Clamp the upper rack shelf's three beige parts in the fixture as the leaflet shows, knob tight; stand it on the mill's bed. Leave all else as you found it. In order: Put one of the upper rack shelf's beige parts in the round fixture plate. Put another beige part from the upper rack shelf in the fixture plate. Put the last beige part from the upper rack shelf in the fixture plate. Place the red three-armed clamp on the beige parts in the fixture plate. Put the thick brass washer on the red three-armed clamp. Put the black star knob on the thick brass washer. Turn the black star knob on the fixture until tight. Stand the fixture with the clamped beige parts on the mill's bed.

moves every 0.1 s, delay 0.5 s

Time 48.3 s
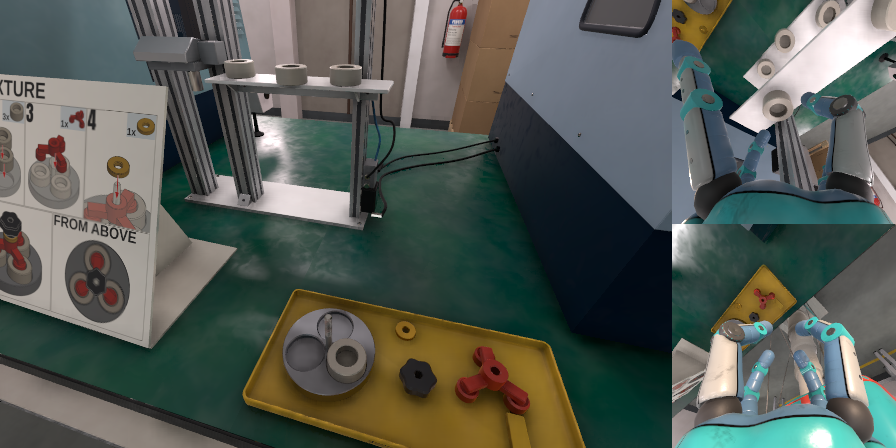C536 R555509277500600500476500403038t500474623i526500623m500526623r474500623e624473260 L497470359504598520402500518053t500533623i594500611m500467623r408500612e441432302 E512536

L499497498
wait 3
L503505501
L506511502
L506512502
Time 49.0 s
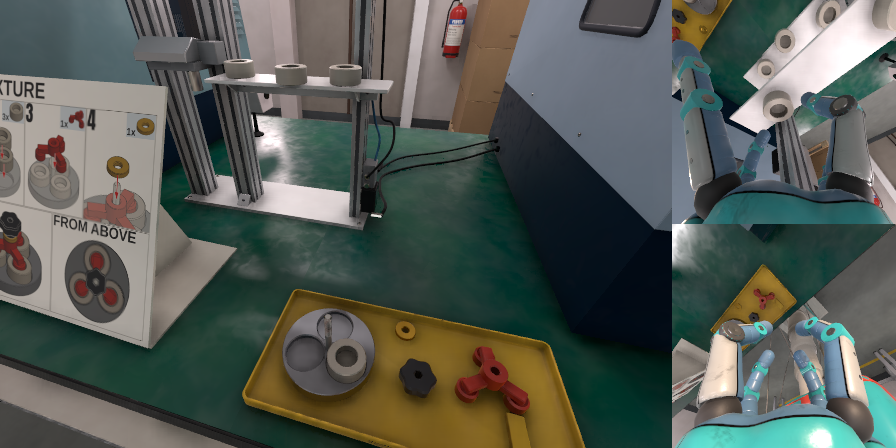C536 R555509277500600500476500403038t500474623i526500623m500526623r474500623e623473260 L497470359504598520402500518053t500533623i594500611m500467623r408500612e440431302 E512536

L504509501
L502508500
L501507500
L501504500
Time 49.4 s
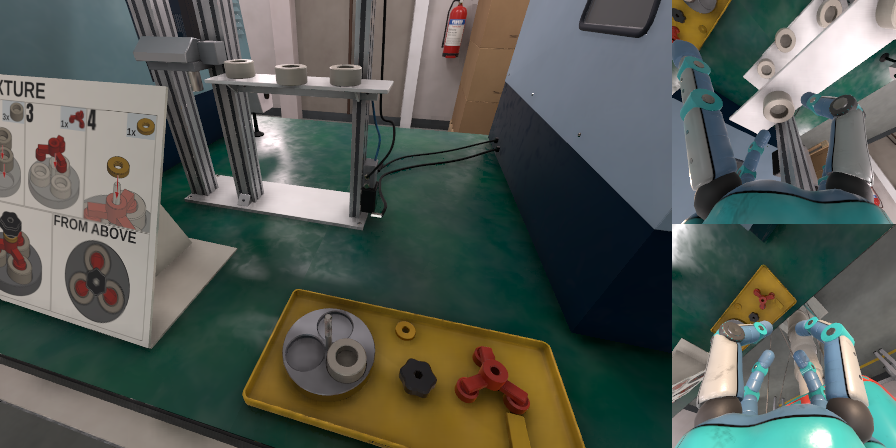C536 R555509277500600500476500403038t500474623i526500623m500526623r474500623e624473260 L498472360504598520402500518053t500533623i594500611m500467623r408500612e441432302 E512536

hold
hold
hold
L500498499t500494500i502500498m500505500
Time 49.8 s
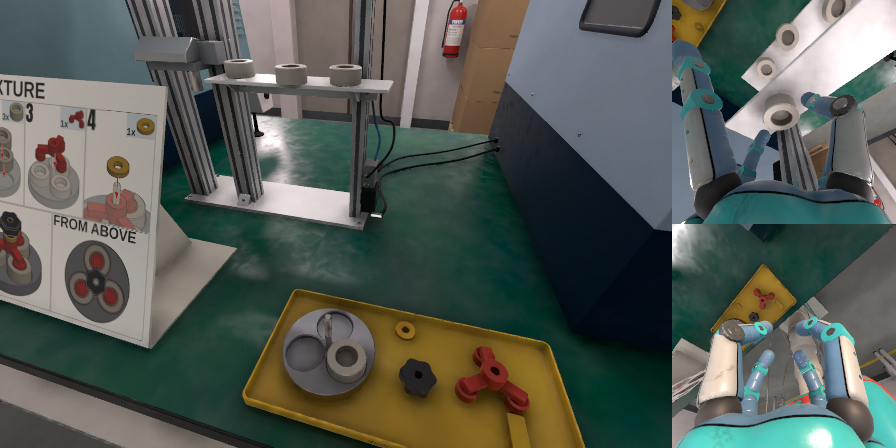C536 R555509277500600500476500403038t500474623i526500623m500526623r474500623e624473260 L499477361504598520402500519053t500533623i594500611m500467623r408500612e442435304 E512536

hold
Lt500494500m500505500
Lt500494500i503500497m500505500
L500497499t500494500m500505500
L500496498t500494500m500505500
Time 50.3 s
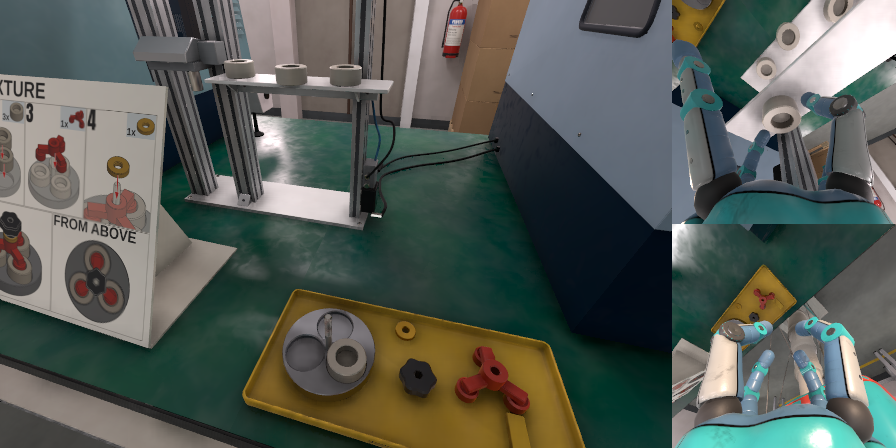C536 R555509277500600500476500403038t500474623i526500623m500526623r474500623e624473260 L499477361504598520402500519053t500533623i594500611m500467623r408500612e442435304 E512536

L499492495t500493497i503500498m500510497r496500497
L497488490t500481490i501500499m500528486r498500499
L495488481t500471481i498500502m500541471r502500501
L492491471500501501500t500470479i495500504m500543467r505500504
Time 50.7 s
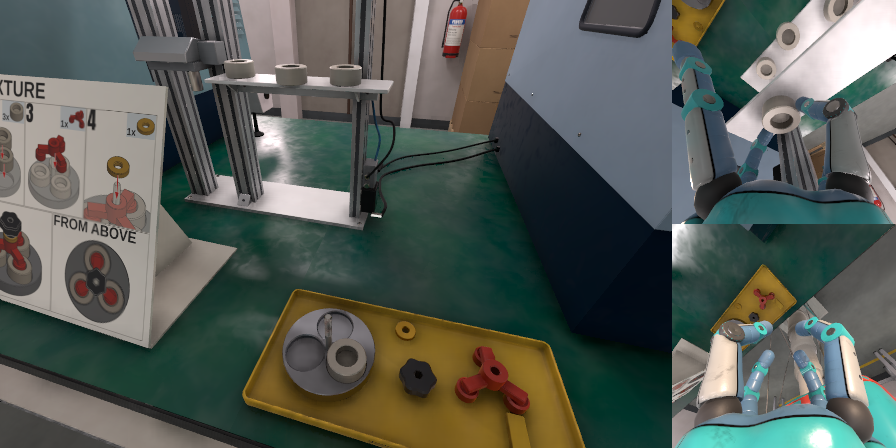C536 R555509277500600500476500403038t500474623i526500623m500526623r474500623e624473260 L500478361504598520402500518040t500525624i593500611m500472623r408500612e442435304 E512536

L489495461500505501500t500470480i495500504m500543468r506500504
L488500454500510500500i495500504r504500503
L488505452500513500500t500471481i494500504
L488509452500515500500e468493493
